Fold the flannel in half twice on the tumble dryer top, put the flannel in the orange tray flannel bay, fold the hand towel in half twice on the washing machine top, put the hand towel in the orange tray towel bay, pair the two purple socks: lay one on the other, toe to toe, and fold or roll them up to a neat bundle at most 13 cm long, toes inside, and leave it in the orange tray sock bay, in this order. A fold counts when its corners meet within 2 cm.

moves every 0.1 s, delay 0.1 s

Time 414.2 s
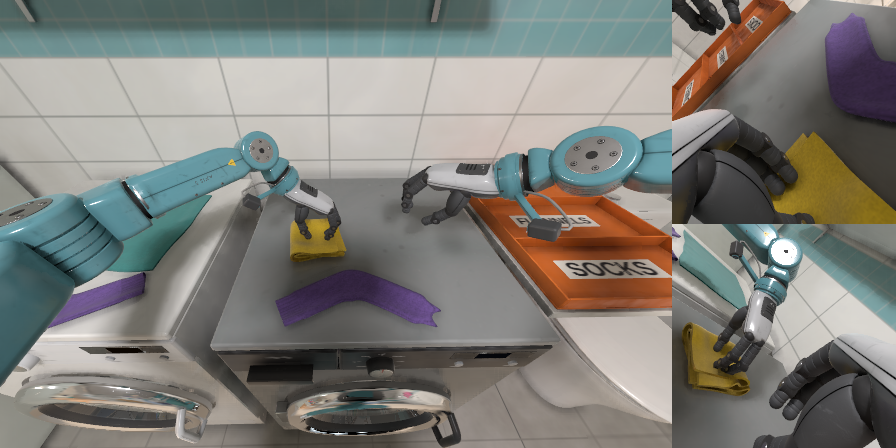C540 R538564335474592528423463551026t515526624i521567625m504568625e615505261 L488590348500600501400500495029t515475624i521431625m504431626e416547298 E500540

L500504500
L499504500
L499505500
L500500500
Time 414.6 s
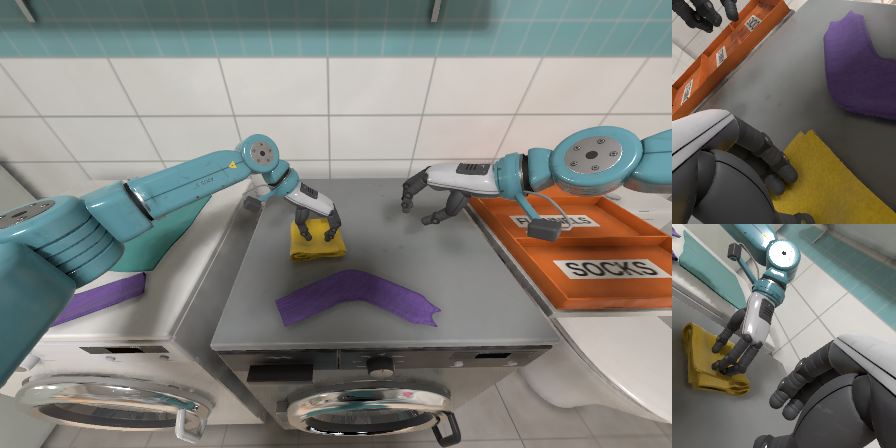C540 R538564335474592528423463551026t515526624i521567625m504568625e615505261 L488591348500600501400500495029t515475624i521431625m504431626e416547298 E500540

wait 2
Lm500499499
hold
Li500500501
hold
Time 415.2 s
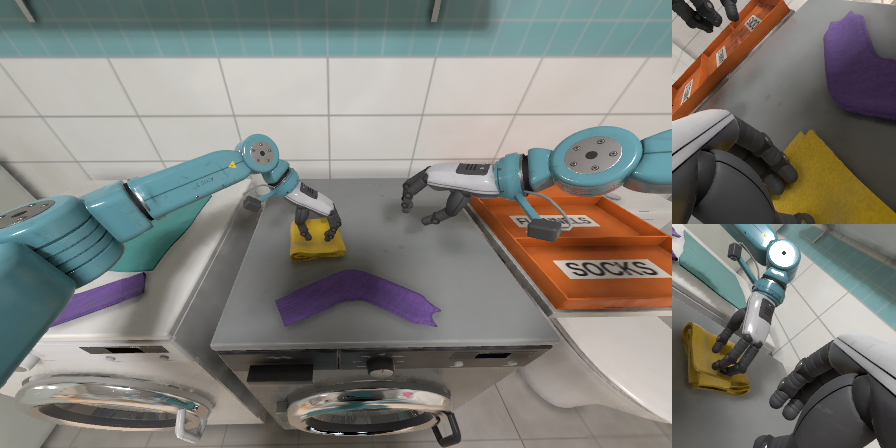C540 R538564335474592528423463551026t515526624i521567625m504568625e615505261 L488591348500600501400500495029t515475624i521431625m504431624e416547298 E500540

Lm500500501e499493500
Le498482500
Le499476500
Li500499500e501475500
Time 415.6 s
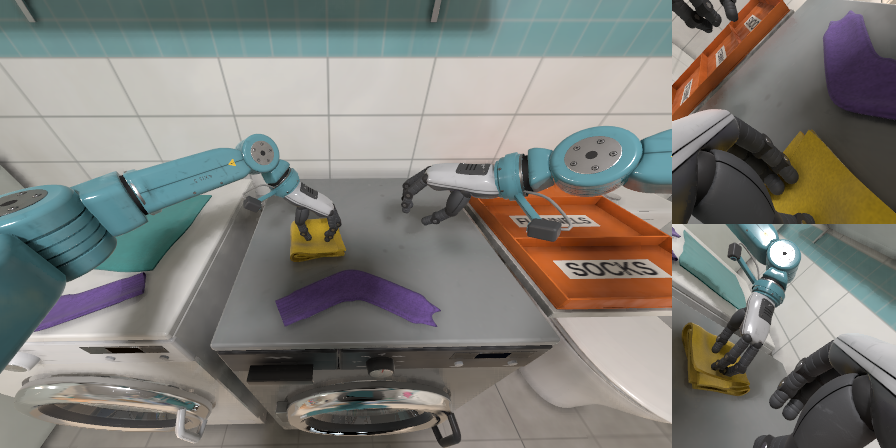C540 R538564335474592528423463551026t515526624i521567625m504568625e615505261 L488591348499600501400500495029t515475624i521432626m504431625e416541298 E500540

Le503476500
Le504477500
Le506477499
Lm501499501e508477499
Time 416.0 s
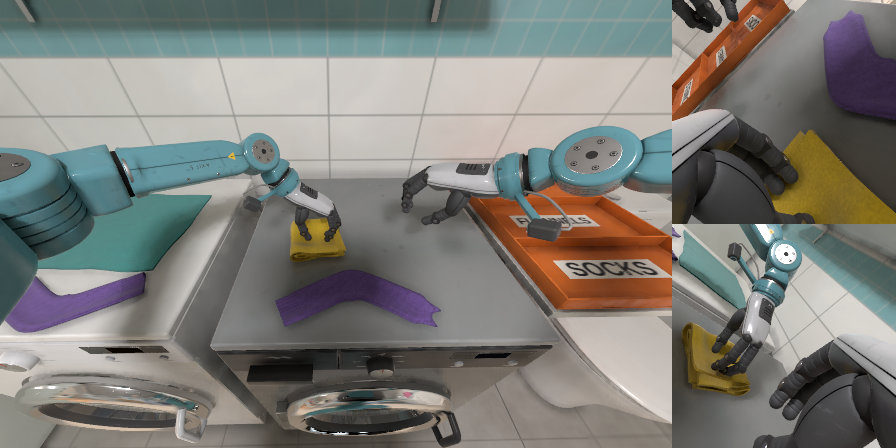C540 R538564335474592528423463551026t515526624i521567625m504568625e615505261 L488591348500600501400500495029t515475624i521431626m504431625e417531297 E500540

Li500499499e509478499
Le510481499
Lt501500501e508486499
hold
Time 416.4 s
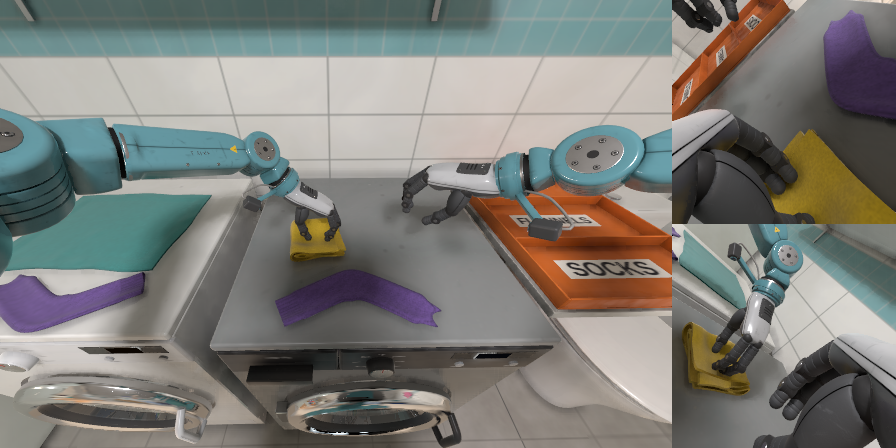C540 R538564335474592528423463551026t515526624i521567625m504568625e615505261 L488591348500600501400500495029t515475624i521431625m505431626e421522297 E500540

hold
Lm499500500
Li500500501
Lt500500499m499500499
L500499500
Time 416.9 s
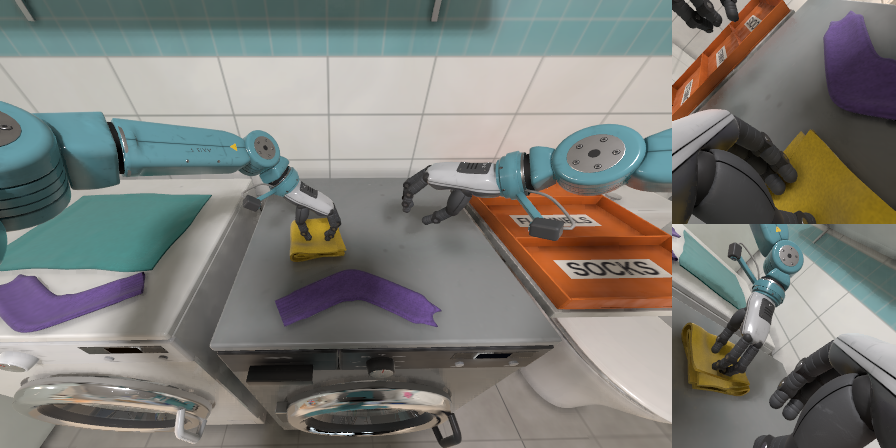C540 R538564335474592528422463551026t515526624i521567625m504568625e615504261 L488590348500600501400500495029t516475625i521431625m504431626e421522297 E500540

L500496500
L500492501
L500489501499501500500
L501491500499506500500
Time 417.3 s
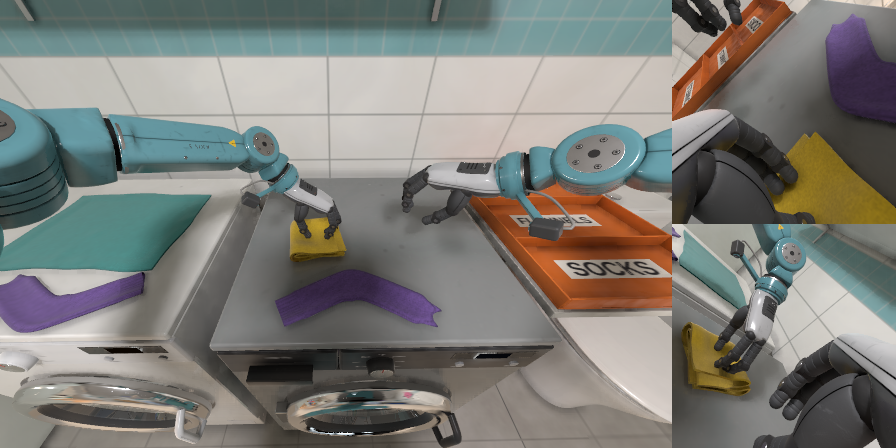C540 R538564335474592528423463551026t515526624i521567625m504568625e615504261 L488587348499600500400499495029t516475624i521431626m504431625e421521296 E500540

L502495500500512499500
L501499499500516499500
L501500499500518500500
L501501500500518500500
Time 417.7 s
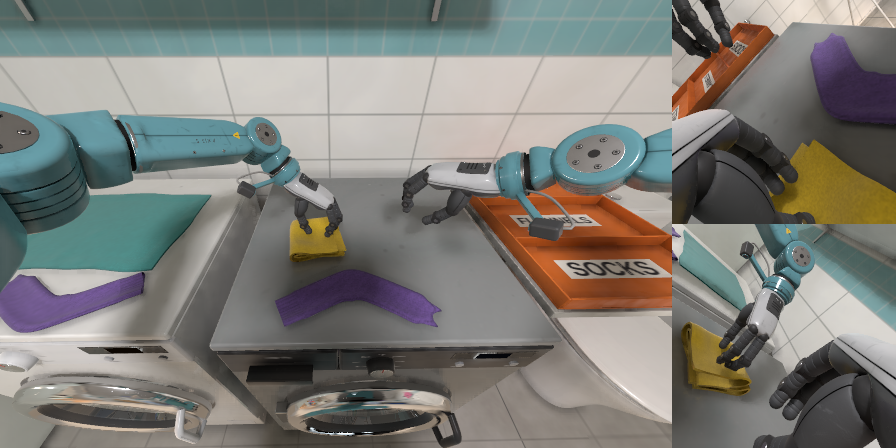C540 R538564335474592528422463551026t515526624i521567625m504568625e615504261 L489586348500600500401500517029t516475624i521431626m504431625e425525298 E500540

L501503500500517500500
L501505500500514500500
L501506499500510501500
L501503500500505501500
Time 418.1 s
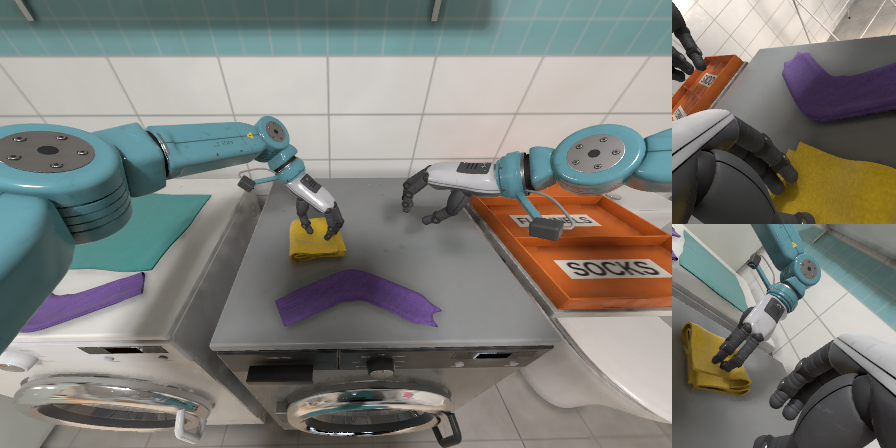C540 R538564335474592528422463551026t515526624i521567625m504568625e615504261 L489588348500600500407500537029t516475624i521431626m504431625e432530300 E500540

L500501500
L500500500500500500500
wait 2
L500501500
L500503501
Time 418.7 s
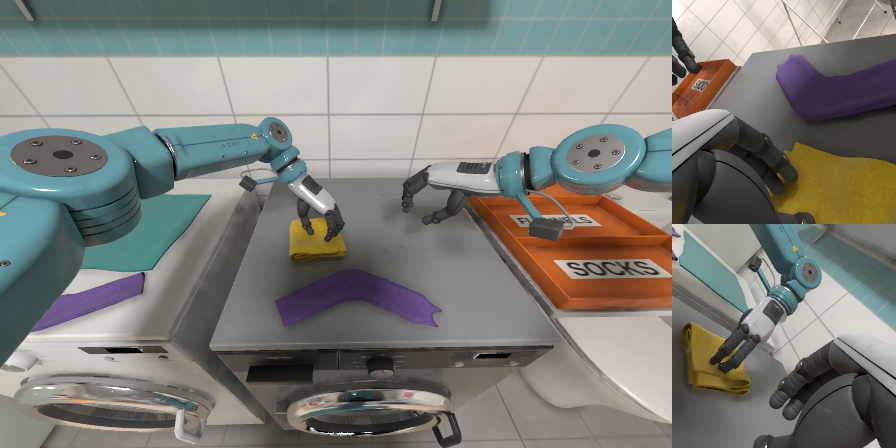C540 R538564335474592528423463551026t515526624i521567625m504568625e615504261 L489588348500600500408500538029t516475624i521431626m504431625e433530300 E500540

L500504501
L500503500
L500503499
L500504499
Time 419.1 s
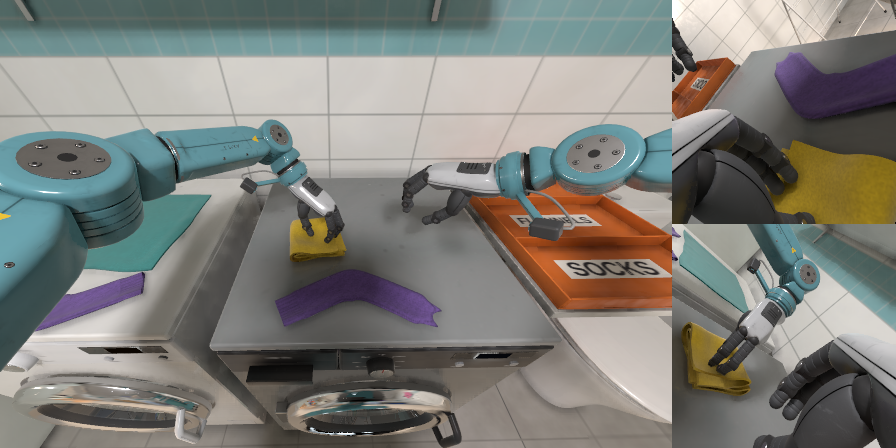C540 R538564335474592528423463551026t515526624i521567625m504568625e615504261 L489590348500600500408500538029t516475624i521431626m504431625e433531300 E500540

L500504500
L500504500
L500504500
L500505500
